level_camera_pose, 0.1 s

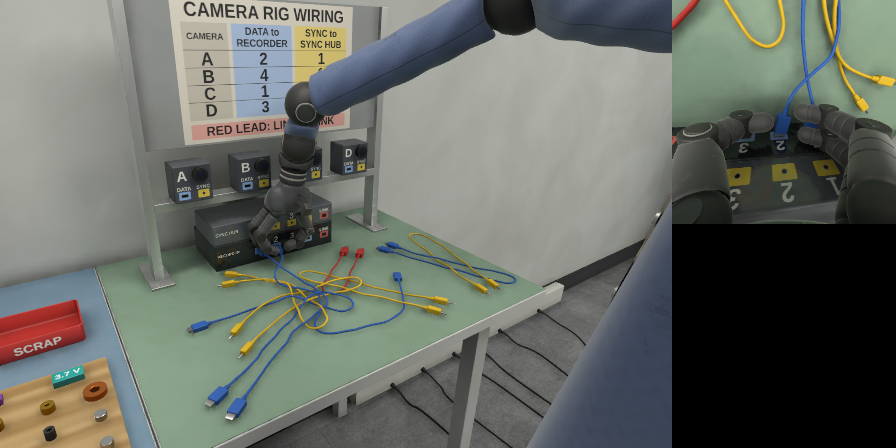R -129 464 964, -19 98 2, -82 -15 -55, 26, tips 0 -24 159, 15 21 160, -15 29 159. Base. Camera 1296, 1 38 93, 100 -2 0
R468616491481598502418485445026t500500500i500500500m500500500 B500500500

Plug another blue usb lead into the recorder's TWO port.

R468617490481598502418485445023t500501500m500493501
